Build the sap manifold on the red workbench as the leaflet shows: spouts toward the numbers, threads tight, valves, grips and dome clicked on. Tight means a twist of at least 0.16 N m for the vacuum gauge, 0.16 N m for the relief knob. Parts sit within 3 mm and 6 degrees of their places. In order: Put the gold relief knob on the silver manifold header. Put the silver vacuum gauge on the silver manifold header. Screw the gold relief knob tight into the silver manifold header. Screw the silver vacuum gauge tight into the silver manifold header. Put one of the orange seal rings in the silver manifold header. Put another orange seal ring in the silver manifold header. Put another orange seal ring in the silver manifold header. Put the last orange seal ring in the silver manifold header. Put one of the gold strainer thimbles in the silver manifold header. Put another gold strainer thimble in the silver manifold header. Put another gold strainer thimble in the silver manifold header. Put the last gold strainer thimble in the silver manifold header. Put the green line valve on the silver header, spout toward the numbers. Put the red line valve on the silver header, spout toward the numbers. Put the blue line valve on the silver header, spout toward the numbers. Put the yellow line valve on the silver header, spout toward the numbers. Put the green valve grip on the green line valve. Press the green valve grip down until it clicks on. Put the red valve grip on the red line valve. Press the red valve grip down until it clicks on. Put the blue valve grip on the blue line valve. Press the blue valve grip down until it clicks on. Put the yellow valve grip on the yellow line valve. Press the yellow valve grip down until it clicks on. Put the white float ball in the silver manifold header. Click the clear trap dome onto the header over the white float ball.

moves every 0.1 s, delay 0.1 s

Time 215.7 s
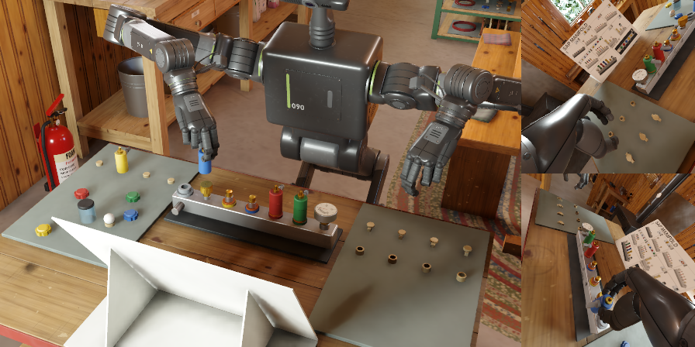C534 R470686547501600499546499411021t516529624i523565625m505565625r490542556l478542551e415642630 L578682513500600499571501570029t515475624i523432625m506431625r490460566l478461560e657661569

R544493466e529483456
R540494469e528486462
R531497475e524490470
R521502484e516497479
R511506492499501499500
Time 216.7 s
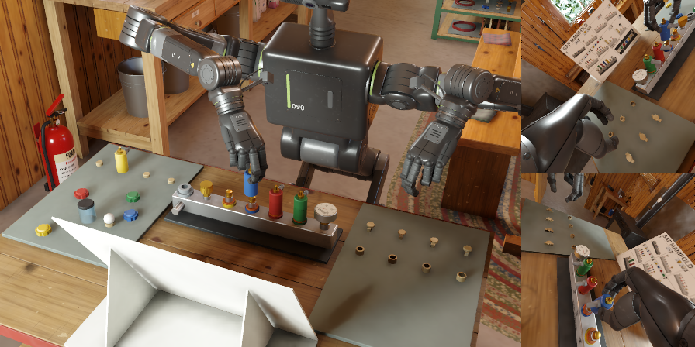C534 R492687529503600497545496411021t516529624i523565625m505565625r490542556l478542551e428637611 L578682513499600499571501570029t515475624i523432625m506431625r490460566l478461560e657661569

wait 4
R499499502
R498499502
hold
hold
hold
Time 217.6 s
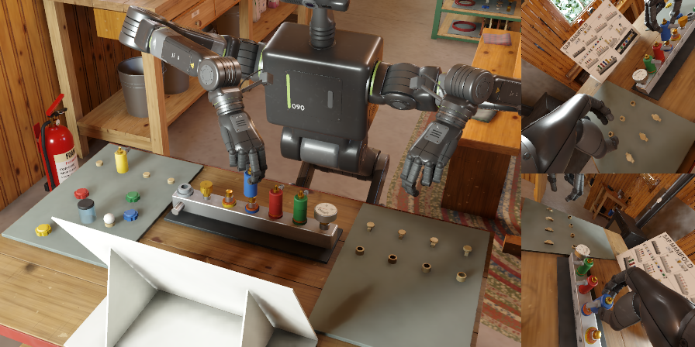C534 R492688530503600497545496411021t516529624i523565625m505565625r490542556l478542551e427637612 L578682513499600499571501570029t515475624i523432625m506431625r490460566l478461560e657661569

R500499501500498500500t500521493i498488496r500501499
R501501501501495499500
R501503501502494499500
R500505501
R501505502
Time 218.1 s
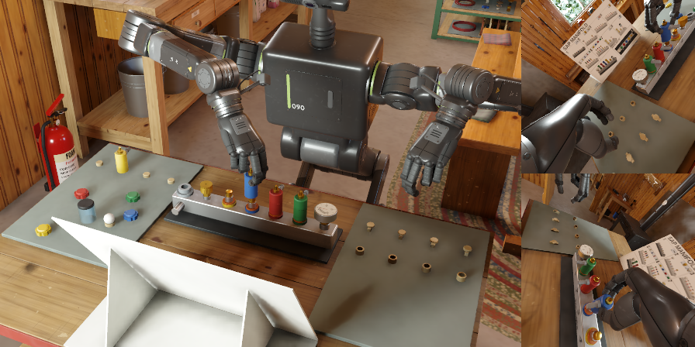C534 R492689530504600499550497414021t515529624i523565625m505565625r490543556l478542551e427639610 L578682513499600499571501570029t515475624i523432625m506431625r490460566l478461560e657661569

R501505502
R500505501
R499505501
R499505501
R499504501
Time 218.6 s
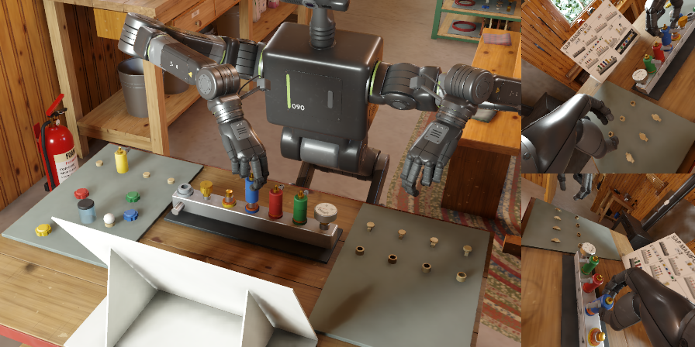C534 R493692530504600499551497414021t515529624i523565625m505565625r490543556l478542551e427640610 L578682513499600499571501570029t515475624i523432625m506431625r490460566l478461560e657661569

R499505501
R499505502
R499505502
R500504502e501498500
R500503501
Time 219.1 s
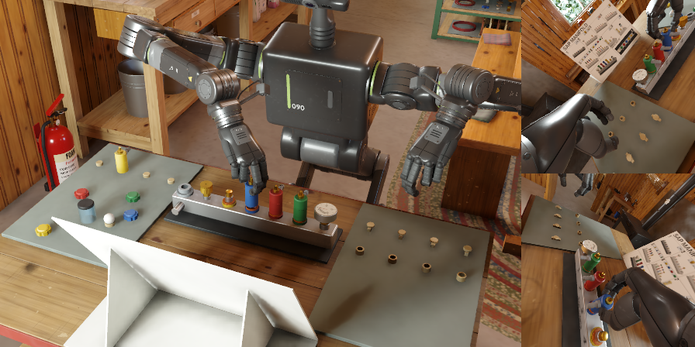C534 R492695530504600499550497414021t515529624i523565625m505565625r490543556l478542551e426641609 L578682513499600499571501570029t515475624i523432625m506431625r490460566l478461560e657661569

R500502501
R499503501
R499503501
R499504501
R499504501
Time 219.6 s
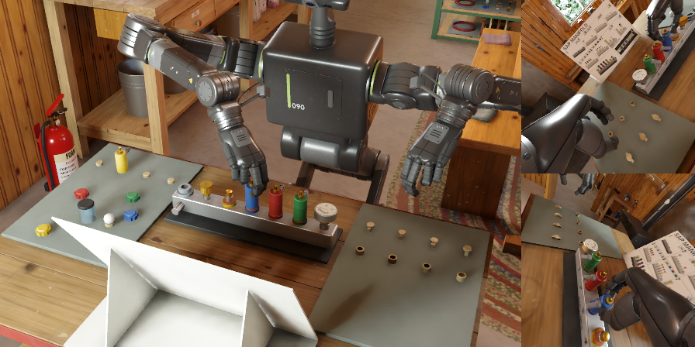C534 R493696530504600499550497414021t515529624i523565625m505565625r490543556l478542551e426641609 L579682513499600499571501570029t515475624i523432625m506431625r490460566l478461560e657661569

R499499501
hold
hold
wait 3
Rt500513496i499493498m500494498
Rt500502500i500499500m500499500
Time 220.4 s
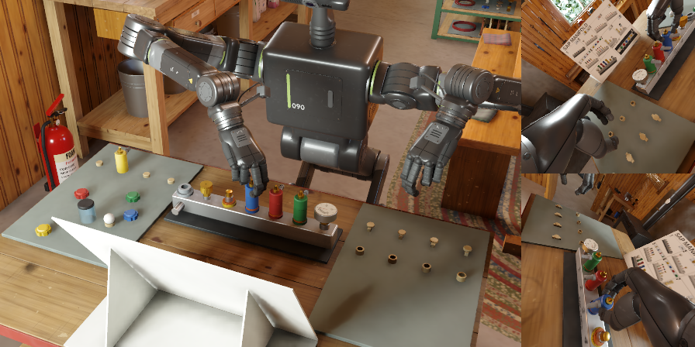C534 R493696530504600499551497414023t515527624i523565625m505566625r490543556l478542551e426641609 L579682513499600499571501570029t515475624i523432625m506431625r490460566l478461560e657661569

Rt500499500i500501500m500501500
Rt500499500i500502500m500502500
Rt500499500i500502500m500502500
Rt500498500i500502500m500502500
Rt500492500i500507500m500507500r500498502l500499502
Ri500507500m500507500r500499503l500499503
Rm501506500r500500505l501498506
Rr500499506l500499504
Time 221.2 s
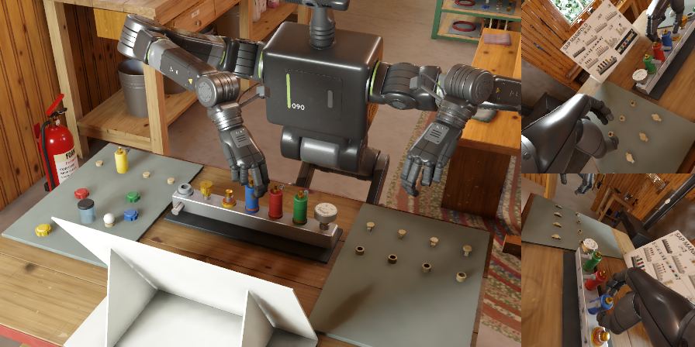C534 R492696530504600499550497414039t515520624i523574625m506574625r490542558l478541553e426641609 L578682513499600499571501570029t515475624i523432625m506431625r490460566l478461560e657661569

Rr500499503
Ri500501500r500500502l500500502
Rr500500502
hold
Rr500500502l501500501
Rr500500502
R499495502l500500501
R499486502r500499501l500499501
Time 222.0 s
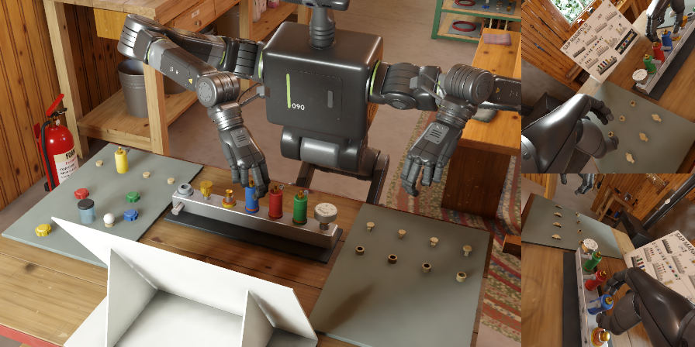C534 R492696530504600499550497414042t515518624i523575625m506576625r490541565l479540558e426641609 L578682513499600499571501570029t515475624i523432625m506431625r490460566l478461560e657661569

R496473504
R489462509
R477461515e490491522
R463476524500501500500e481498532
R453493531e474508539
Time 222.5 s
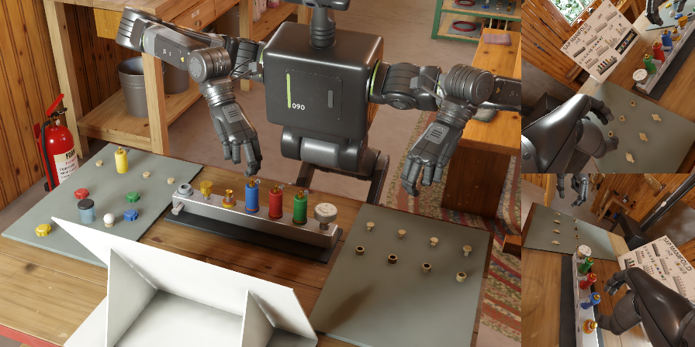C534 R484681535503600499550497414042t515518624i523575625m506576625r490540566l478539559e422638618 L579682513499600499571501570029t515475624i523432625m506431625r490460566l478461560e657661569

R449505534501501500500e471518542
R449508534501501501500e474520543
R450509534e478520544
R451508533500501501500e481521545
R451509533e484524544
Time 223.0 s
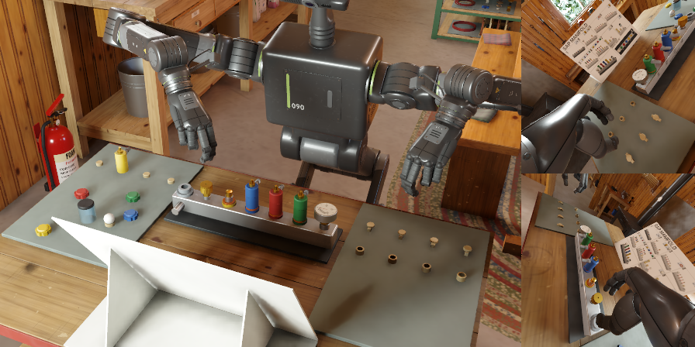C534 R462685550503600499549498413042t515518624i523575625m506576625r490540566l478539559e411645636 L578682513499600499571501570029t515475624i523432625m506431625r490460566l478461560e657661569

R450510534e488523544
R450509533501501501500
R450508533
R451509533
R451510534501501501500
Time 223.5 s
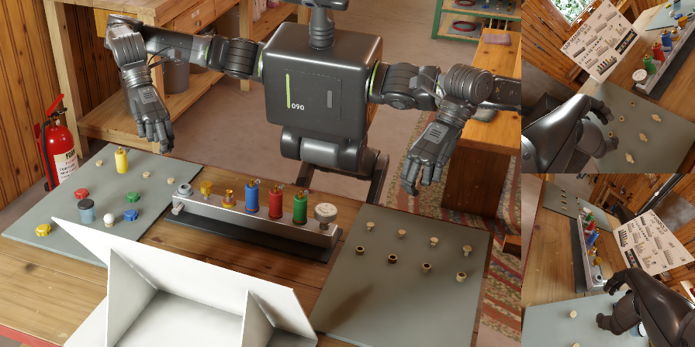C534 R434690568502600499548498412042t515518624i523575625m506576625r490540566l478539559e405660662 L578682513499600499571501570029t515475624i523432625m506431625r490460566l478461560e657661569

R452509534
R454508533
R459507529500501500500
R466507523
R477509515501501501500
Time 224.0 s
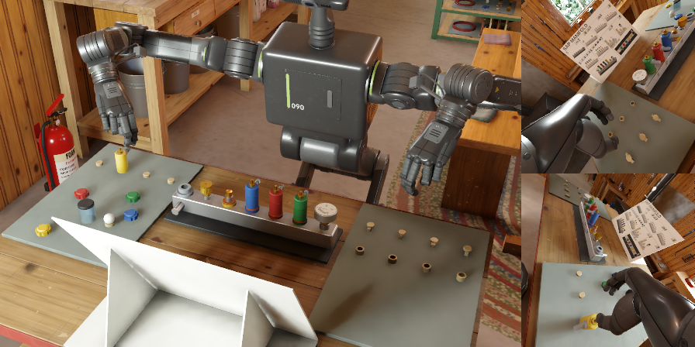C534 R414694582502600499546498411042t515518624i523575625m506576625r490540566l478539559e406668674 L578682513499600499571501570029t515475624i523432625m506431625r490460566l478461560e657661569

R487509508
R495508504
R499505501
R501503500
R501502500
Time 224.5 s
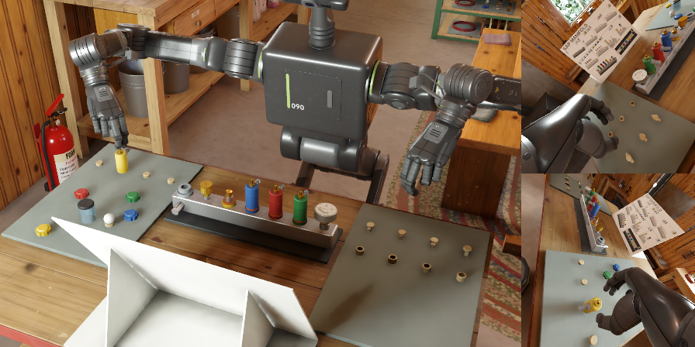C534 R409698585501600500546500411042t515518624i523575625m506576625r490540566l478539559e407671678 L578682513500600499571501570029t515475624i523432625m506431625r490460566l478461560e657661569

hold
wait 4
R501499499
hold
hold
hold
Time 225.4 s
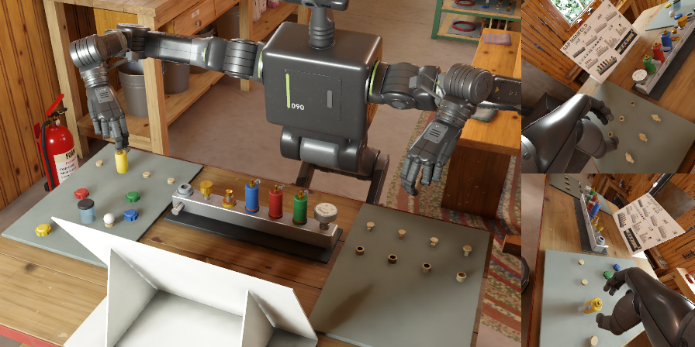C534 R409699584501600500546500411042t515518624i523575625m506576625r490540566l478539559e407671678 L578682513500600499571501570029t515475624i523432625m506431625r490460566l478461560e657661569

R503506500
R504513500
R504519500
R501519500
R500516501
